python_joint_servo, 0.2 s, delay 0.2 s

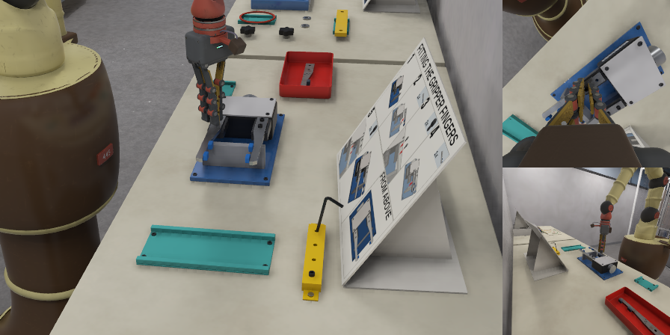R joints -6 0 41 109 0 29 -151, 453 43 93, 1 0 -100, 39 92 0, 8. Torso joints 254. Base. Camera 984 -1097 691, -32 80 -50, 93 36 -1
arm.servo_j([-0.099, 0.001, 0.712, 1.911, 0.002, 0.505, -2.640])
arm.gripper.move(0.008)
torso.move(0.254)
base.move(0.000, 0.000, 0.000)

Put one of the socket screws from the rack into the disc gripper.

arm.servo_j([-0.105, 0.011, 0.710, 1.903, -0.003, 0.510, -2.101])
arm.gripper.move(0.007)
